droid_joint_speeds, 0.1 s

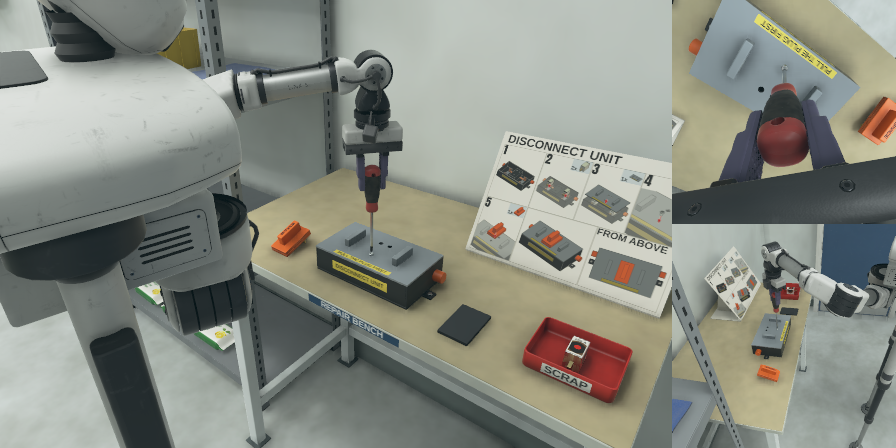R joints -81 112 77 104 -114 -96 -91, 659 189 239, 1 0 -100, -90 44 -1, 31. Torso joints 638. Base. Camera 100 -541 649, 47 74 -48, 83 -55 -3

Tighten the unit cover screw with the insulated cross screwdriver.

[0.04, -0.03, 0.03, 0.02, 0.08, -0.03, -1.93, 0.80, 0.001, 0.000, 0.000, 0.00]
